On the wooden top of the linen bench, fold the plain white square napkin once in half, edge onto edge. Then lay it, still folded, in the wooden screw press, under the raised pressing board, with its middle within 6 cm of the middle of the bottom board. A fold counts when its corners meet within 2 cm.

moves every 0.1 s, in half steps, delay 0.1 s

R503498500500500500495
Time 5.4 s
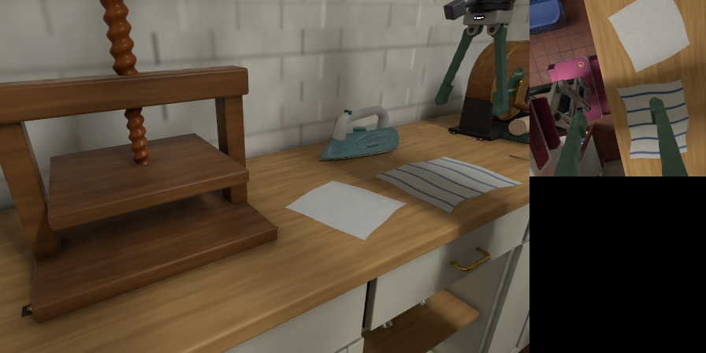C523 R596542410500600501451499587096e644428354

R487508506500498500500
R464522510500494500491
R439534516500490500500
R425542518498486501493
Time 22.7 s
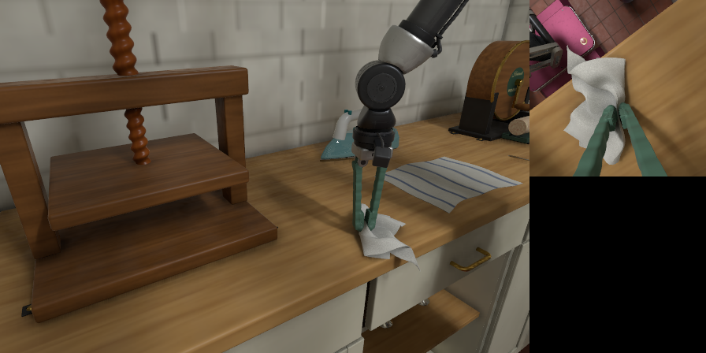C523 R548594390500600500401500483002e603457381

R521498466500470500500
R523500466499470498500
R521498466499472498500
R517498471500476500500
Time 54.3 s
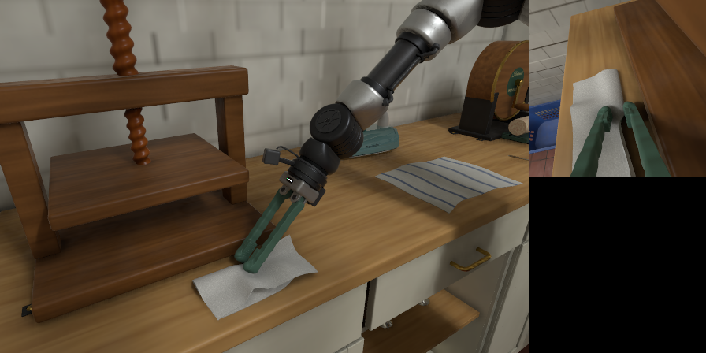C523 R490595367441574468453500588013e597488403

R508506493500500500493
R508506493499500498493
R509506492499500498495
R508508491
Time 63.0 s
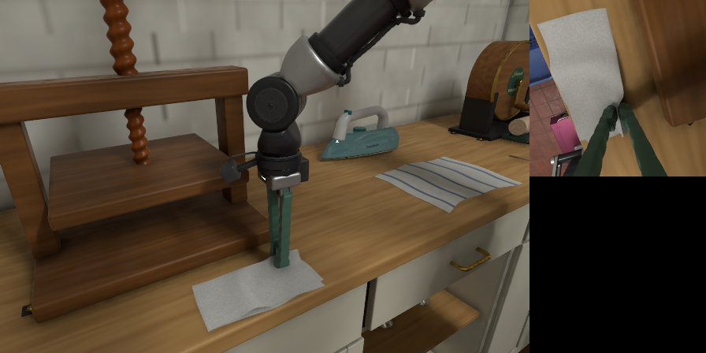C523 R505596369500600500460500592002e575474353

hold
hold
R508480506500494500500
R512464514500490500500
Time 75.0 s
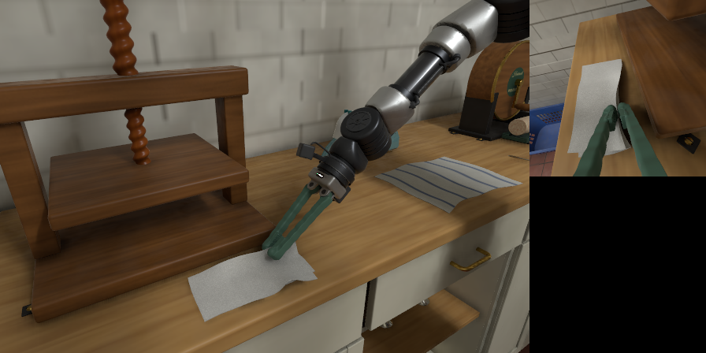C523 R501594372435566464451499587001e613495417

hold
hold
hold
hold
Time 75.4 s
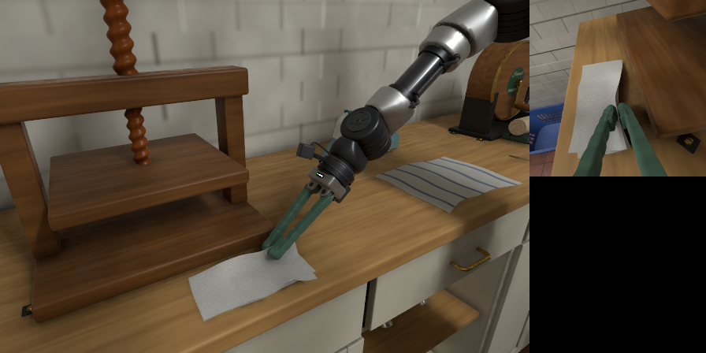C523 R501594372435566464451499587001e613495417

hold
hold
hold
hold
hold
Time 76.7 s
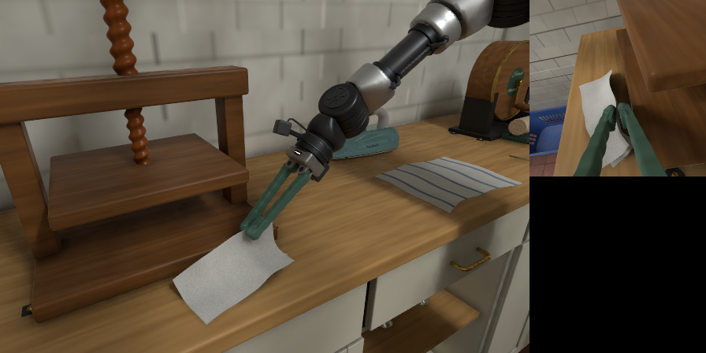C523 R489583375436567463449500586001e606489410

R457500551500514500500
R458502553501516502500
R464504550501518502500
R470504548501518502500
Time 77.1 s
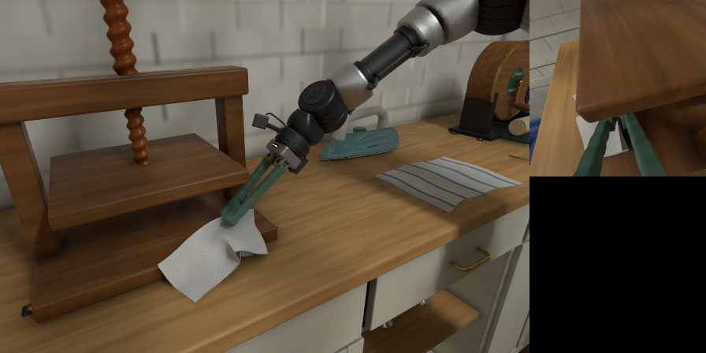C523 R479584386432566470459500591001e601492408

R474506544500518500500
R479506540500520500500
R482506534500520500500
R485506532501518502500
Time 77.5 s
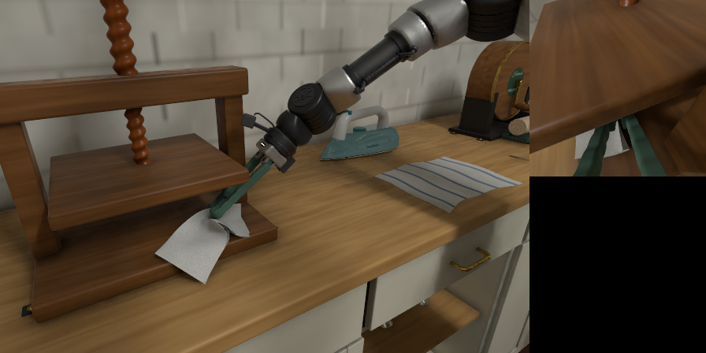C523 R473585395428567479472500596001e597494406

R490506528500514500500
R495504515500510500500
R501500507
hold
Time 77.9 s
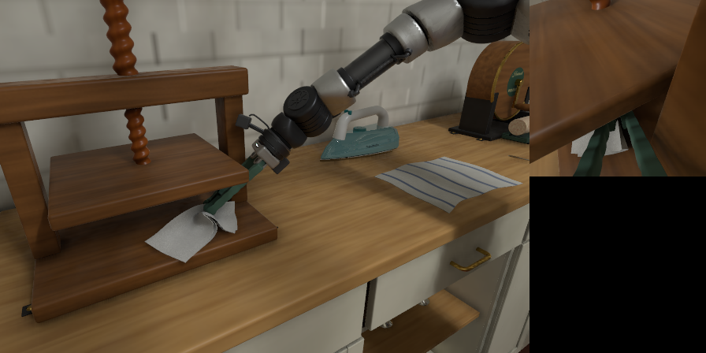C523 R470587400427566486480500598001e596494404

hold
hold
hold
hold
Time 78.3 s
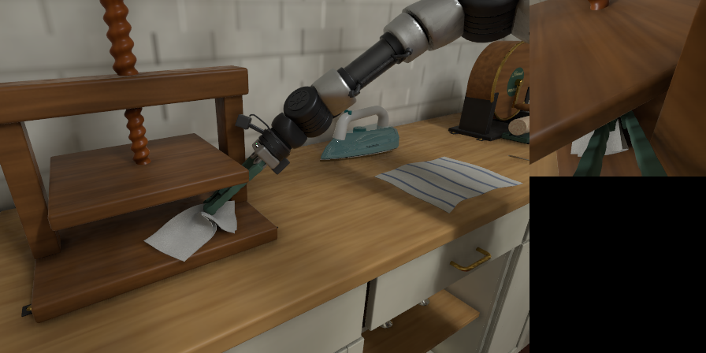C523 R471586400427566486481499598001e596494404

R504502502
hold
hold
hold
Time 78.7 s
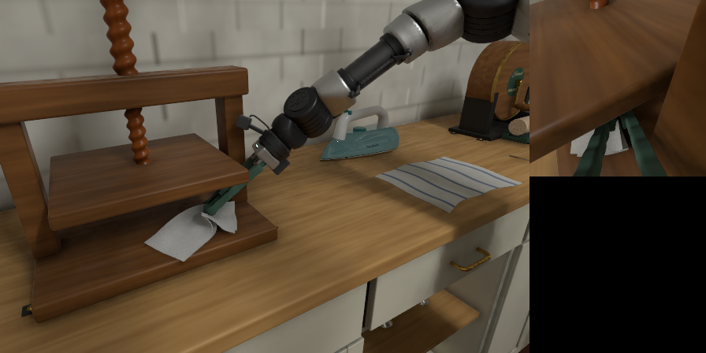C523 R471587400427566486481499598001e596494404

hold
hold
hold
hold
hold
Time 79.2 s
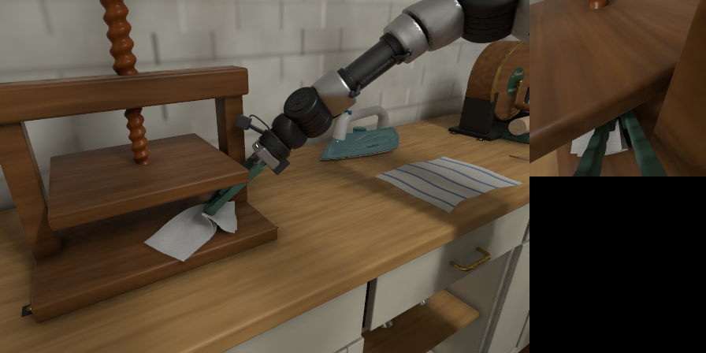C523 R471587400427566486481499598001e596494404

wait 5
R517498501500496500500
R528498502500492500500
R532498504498492501500
R531500499497492500500
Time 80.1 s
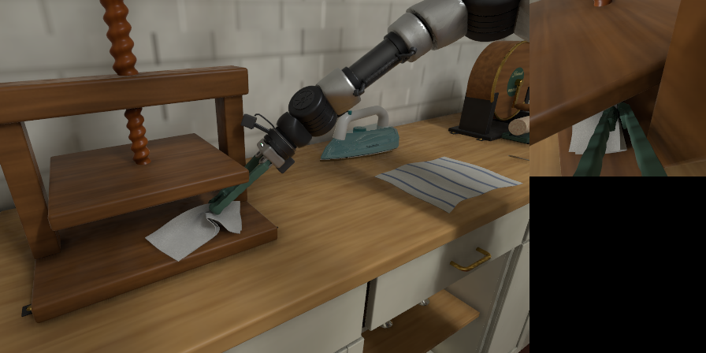C523 R475586400427566483477499597001e600494408

R530500501499492498500
R527498500500492500500
R518496500
hold
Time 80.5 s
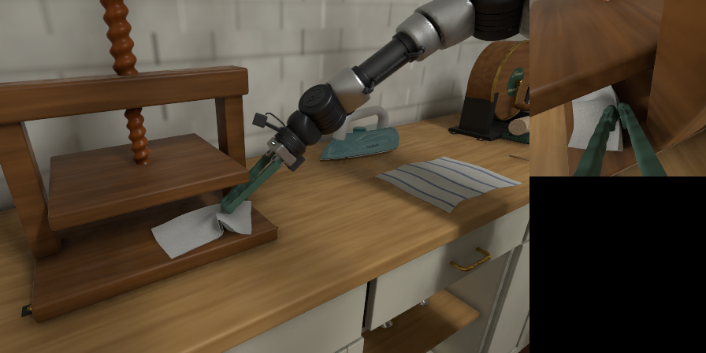C523 R480586400428566479472499596001e604493411

R503500500
hold
hold
hold
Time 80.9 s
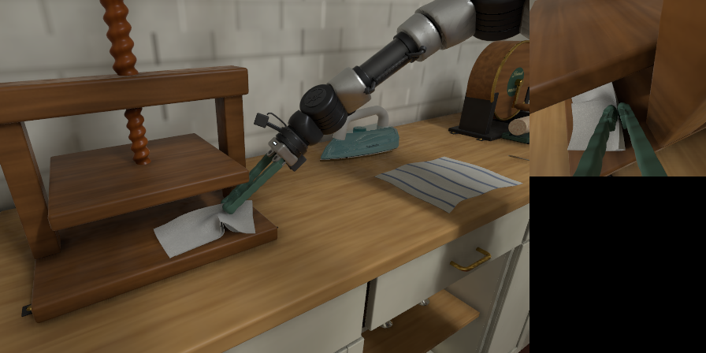C523 R480586400428566479472499596001e604494411

hold
hold
hold
hold
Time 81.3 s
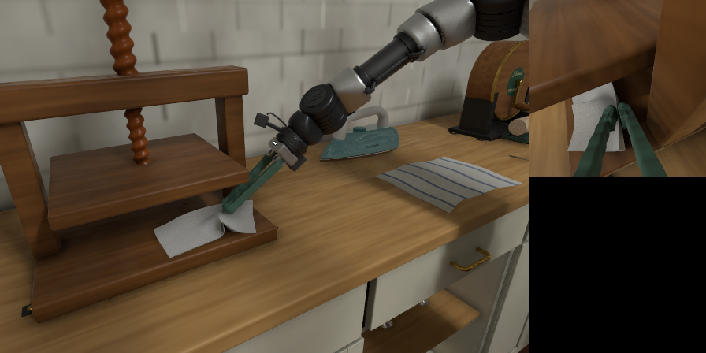C523 R480586400428566479472499596001e604494411

hold
hold
hold
hold
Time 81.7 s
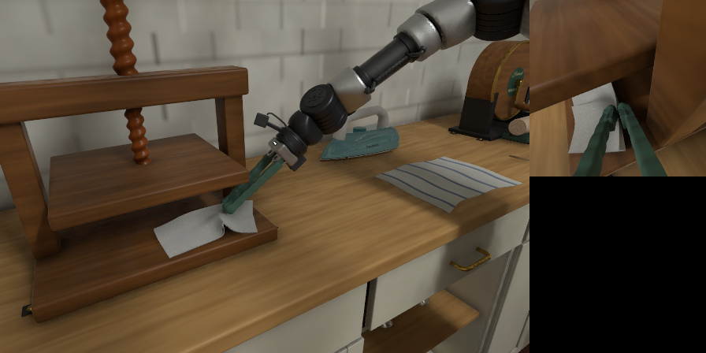C523 R480586400428566479472499596001e604494411

hold
hold
hold
hold
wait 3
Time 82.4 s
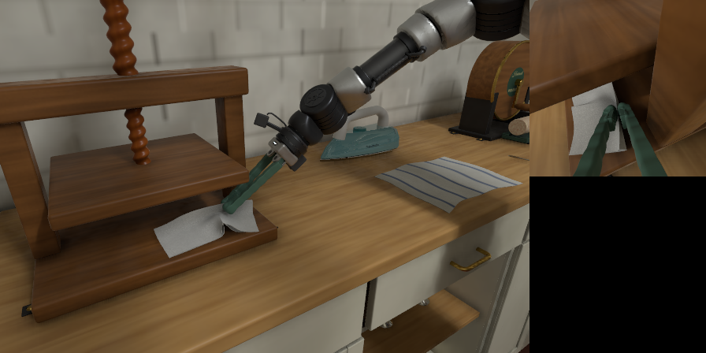C523 R480586400428566479472499596001e604494411

hold
hold
hold
hold
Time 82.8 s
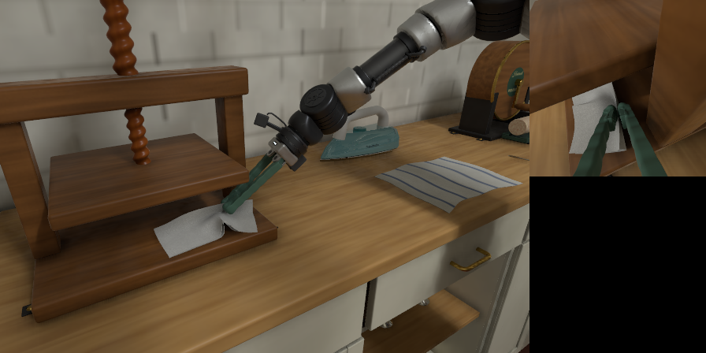C523 R480586400428566479472499596001e604494411

hold
hold
hold
hold
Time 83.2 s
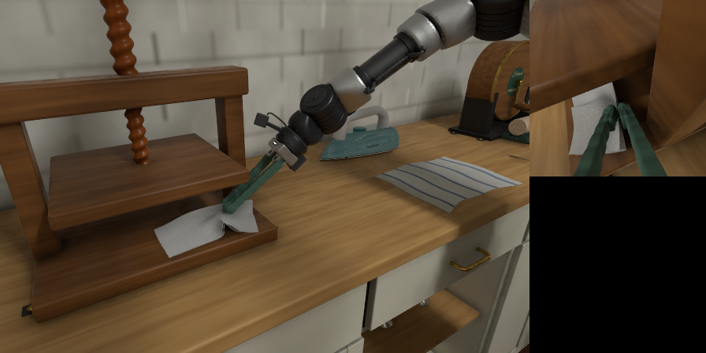C523 R480586400428566479472499596001e604494411

hold
hold
hold
hold
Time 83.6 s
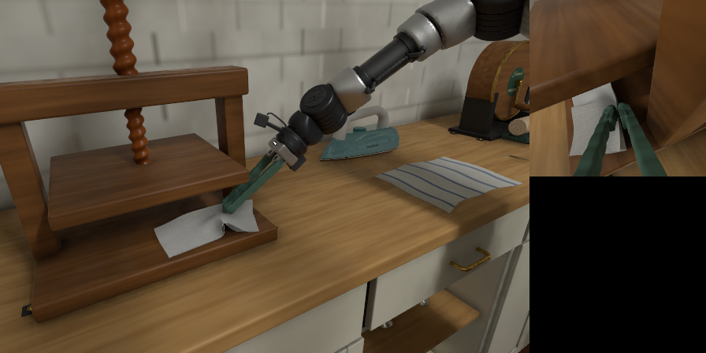C523 R480586400428566479472499596001e604494411

hold
hold
hold
hold
hold
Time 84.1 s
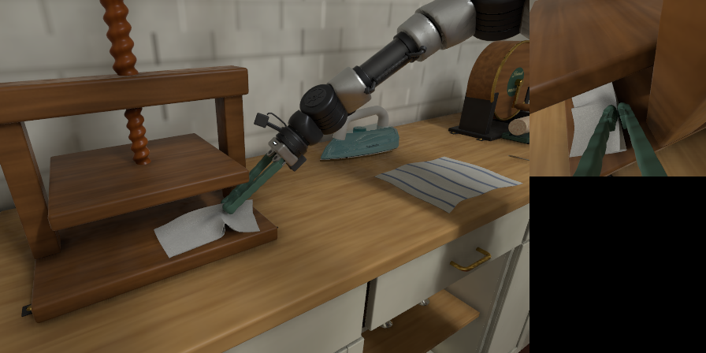C523 R480586400428566479472499596001e604494411

hold
hold
hold
hold
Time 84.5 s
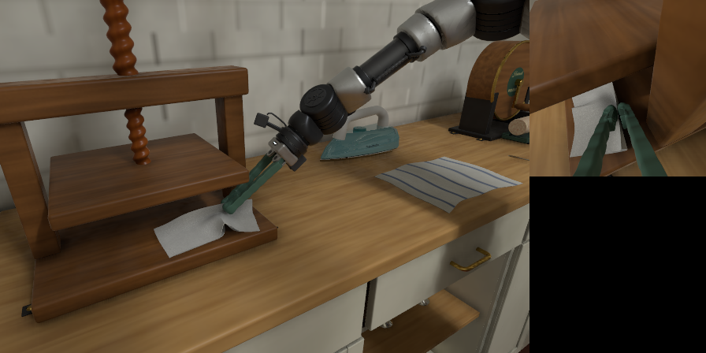C523 R480586400428566479472499596001e604494411

hold
hold
hold
hold
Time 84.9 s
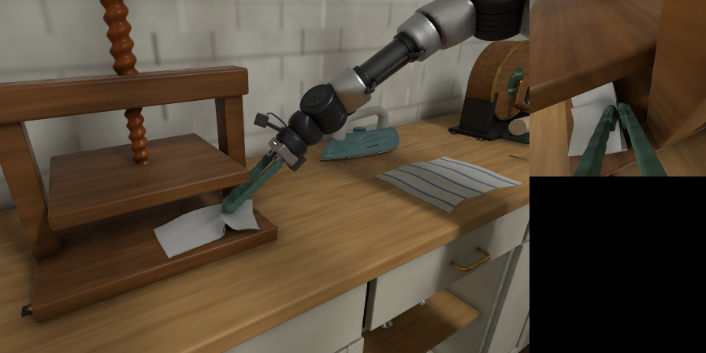C523 R480586400428566479472499596001e604494411

hold
hold
R504500502500494500500
R506500500500488500500
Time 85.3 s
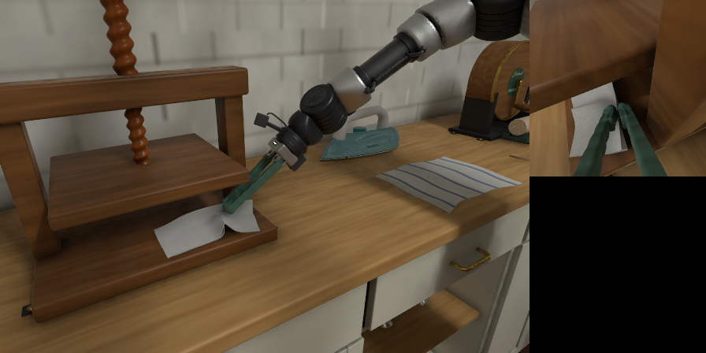C523 R480586400428566479471499596001e604494411

R507500499500486500500
R507498499500484500500
R507498499500484500500
R508500501498486501500
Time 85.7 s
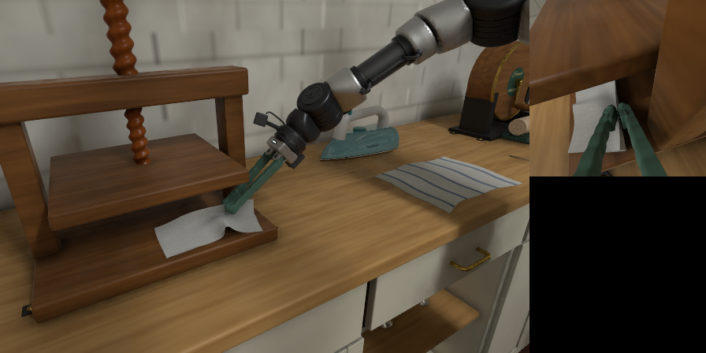C523 R481586399432567470459499591001e604497412

R508500501498486501500
R507498499500484500500
R507498499500484500500
R507500499500486500500
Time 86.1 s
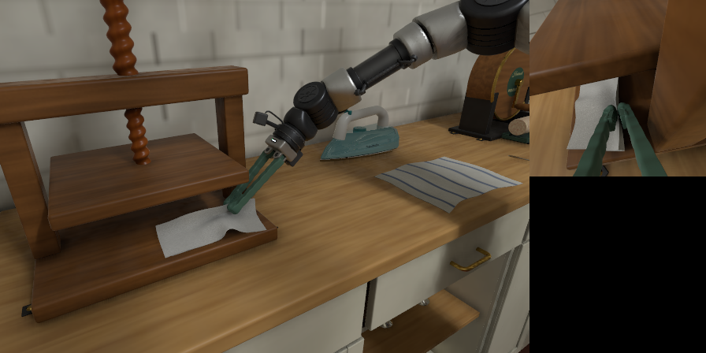C523 R482586399435566462449500586001e603500413

R507498499500486500500
R507498499500488500500
R504500499500492500500
hold
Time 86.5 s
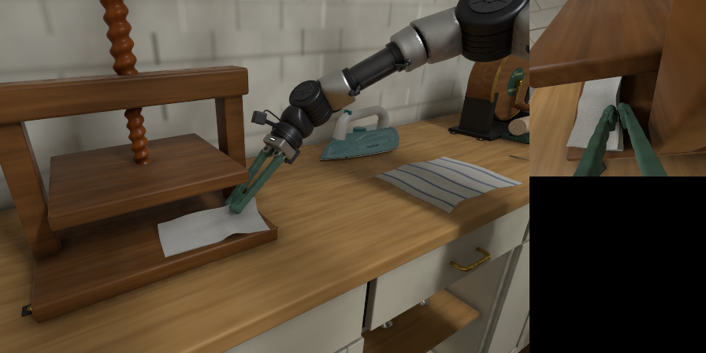C523 R482586398439567457442499582001e602503413

hold
hold
hold
hold
R504498502
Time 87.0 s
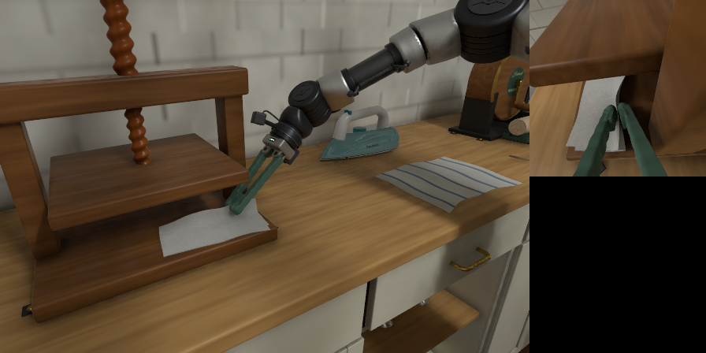C523 R482586398439567457442499581001e602503413

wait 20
R503498500500500500516
R503494500500502500531
R503486500500506500500
R503478500498512501522
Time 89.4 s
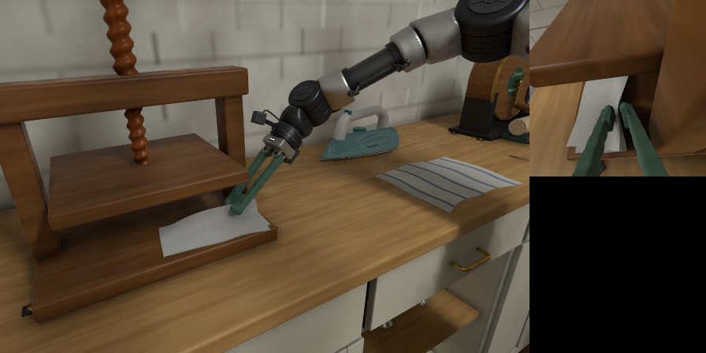C523 R482586398439567457442499582019e602502413

R503472497497520503500
R506470495495524507507
R506480489495526512500
R504492483492528515500
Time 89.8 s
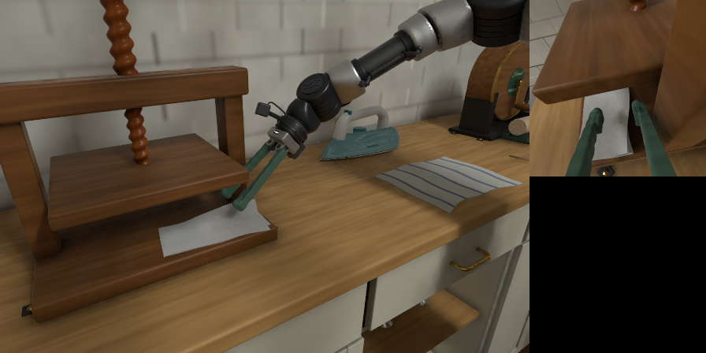C523 R482580397430563466456499590048e609495415

R504504480492526515500
R504510483495522512500
R503506492497512508500
hold
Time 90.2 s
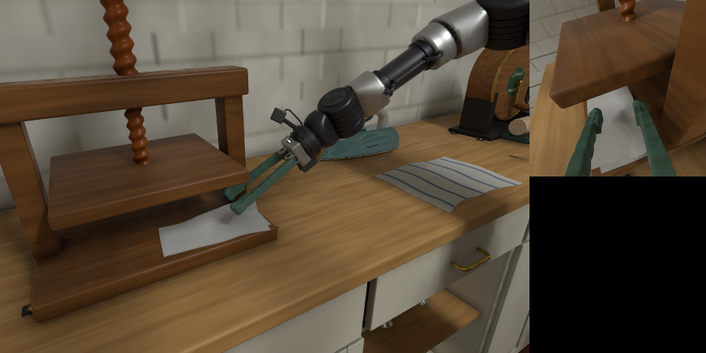C523 R483581393419555477473500596048e615500420

hold
hold
R529502493
R552506489
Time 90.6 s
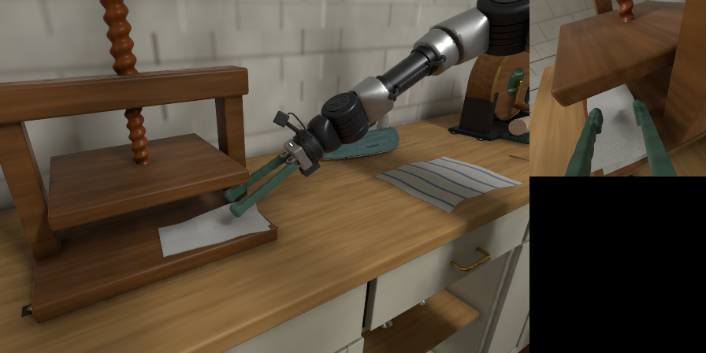C523 R483581393419554478473500596048e615501420

R550514496
R531524502500500500500
R508522512
R493512522
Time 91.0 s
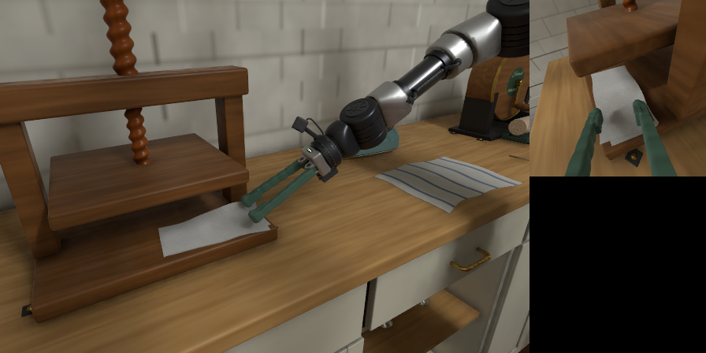C523 R492585392419554478474500596048e622504424

R486504526
R483502523
R491502514
hold
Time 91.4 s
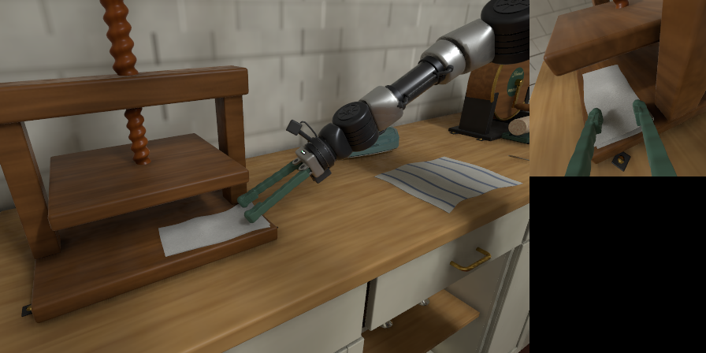C523 R488586397419554478473500596048e620506423

hold
hold
hold
R502504499
R503512497
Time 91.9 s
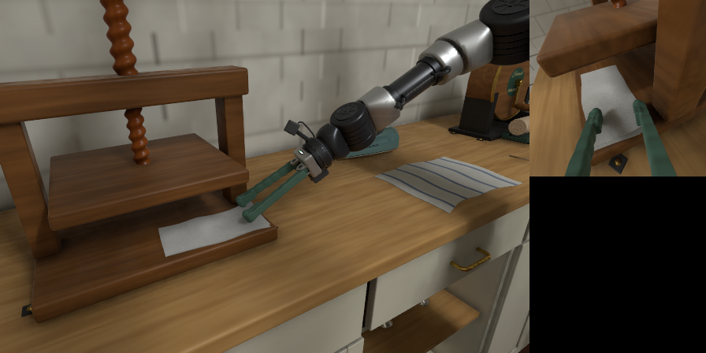C523 R488586397419554478473500596048e620506423

R503514497
R503510500
hold
R503508500
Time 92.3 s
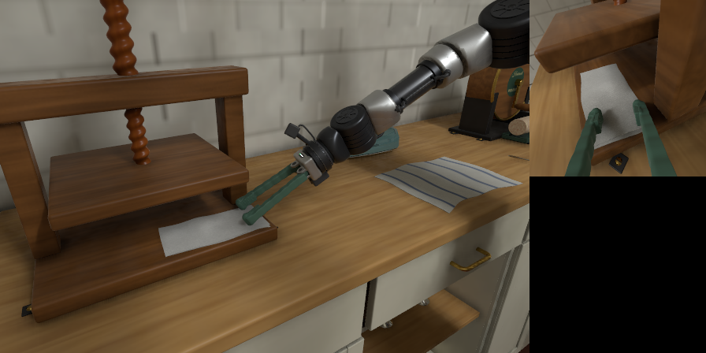C523 R488588396419554478474500596048e620507424

hold
hold
R493506498500502500500
R475506493500506503500
R458506492500510503500
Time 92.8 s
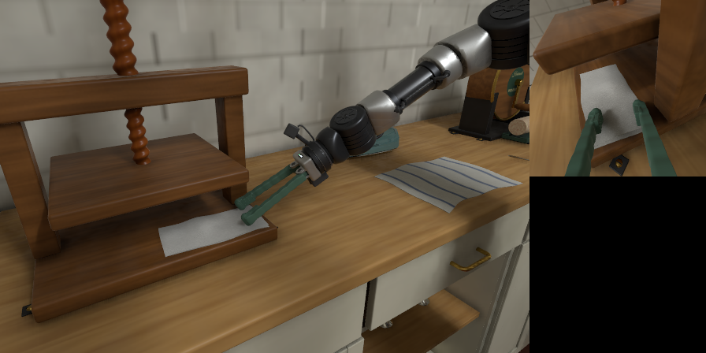C523 R487587396418553479475500597048e619508424

R454504496500512503500
R455504497498514504500
R457504503500516506500
R460504509500516506500
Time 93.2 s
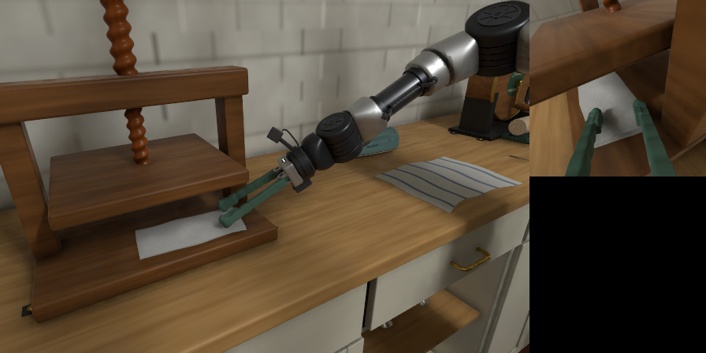C523 R475587395414550487485500599048e611511420

R461504510500516506500
R465504512501516504500
R469504514500514503500
R478504511500510503500
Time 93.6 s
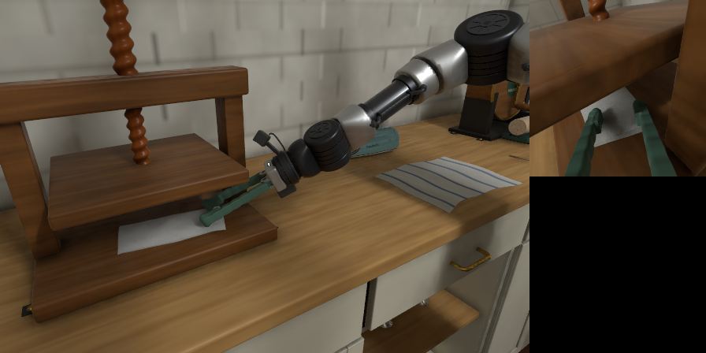C523 R468587397412547495494500600048e606514418

hold
R500504503
hold
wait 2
R514488501
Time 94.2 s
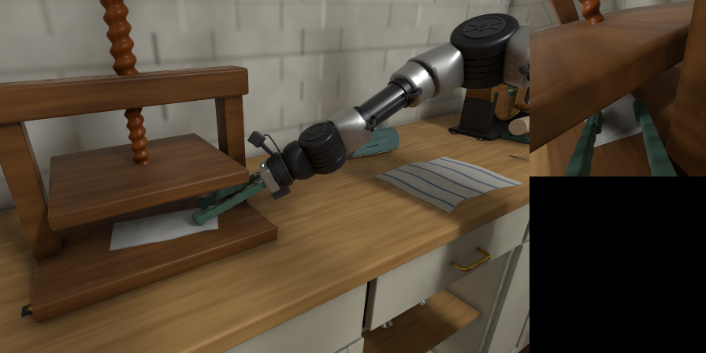C523 R466587398411546498497500600048e604515416

R530478503500500500503
R552474505
R571480505500500500505
R579482505
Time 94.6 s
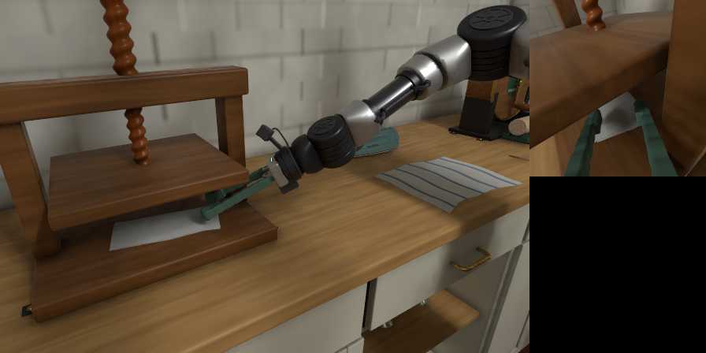C523 R472584398411546498498500600051e609511419

R581480504500500500513
R581472504
R578466504499500498518e536468508
R576462505e537464505
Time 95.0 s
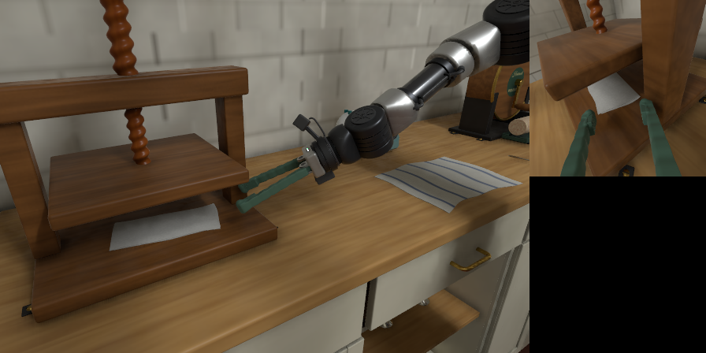C523 R491578399411546499498499600073e628503426

R575458504500498500513e534458499
R562466504
R548474503
R524484503
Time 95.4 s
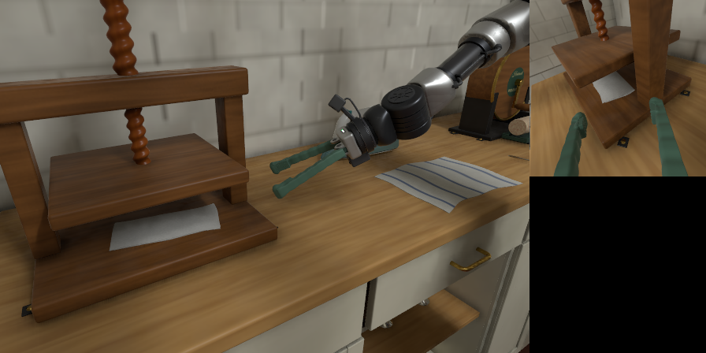C523 R505570399411546499498499600096e640496427

hold
R503500500
hold
hold
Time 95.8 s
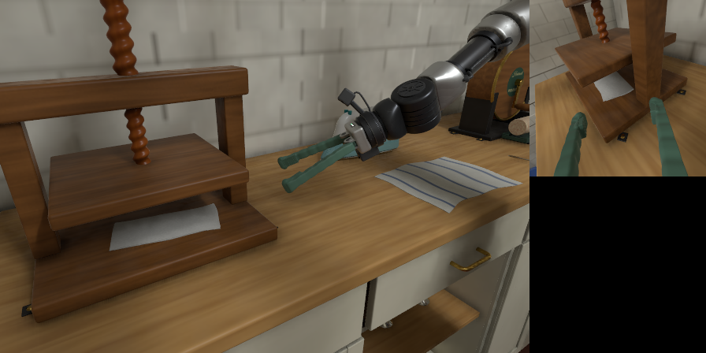C523 R507569399411546498498499600096e641495427

hold
hold
hold
hold
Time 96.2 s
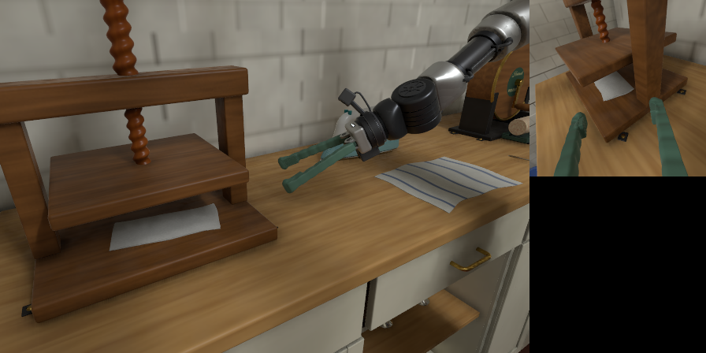C523 R507569399411546498498499600096e641495427

R503500503
hold
hold
hold
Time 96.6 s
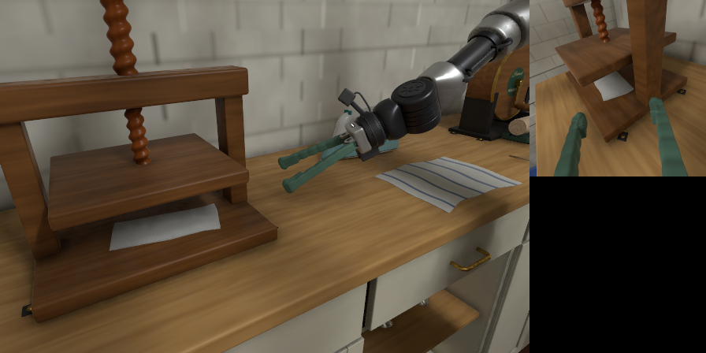C523 R507569399411546498498499600096e641495427

done
